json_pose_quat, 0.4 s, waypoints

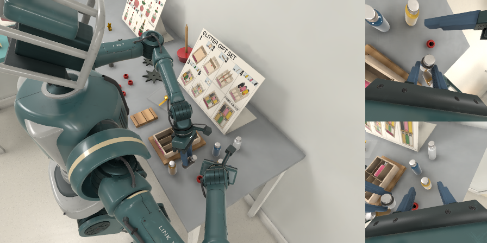R 387 -232 94, 50 43 -75, 65 -76 0, 56. L 304 -141 78, -7 -34 -94, -80 -54 25, 29. Base. Camera 55 -528 868, 32 54 -78, 86 -51 0
{"right": {"position": [0.387, -0.232, 0.094], "rotation": [0.124, -0.878, -0.325, -0.330], "gripper": 0.056}, "left": {"position": [0.304, -0.141, 0.078], "rotation": [0.167, 0.876, -0.450, 0.048], "gripper": 0.029}, "base": [0.000, 0.000, 0.000]}

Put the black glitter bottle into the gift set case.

{"right": {"rotation": [0.124, -0.878, -0.324, -0.329]}, "left": {"position": [0.328, -0.097, 0.091], "rotation": [0.113, 0.940, -0.297, -0.127], "gripper": 0.024}}
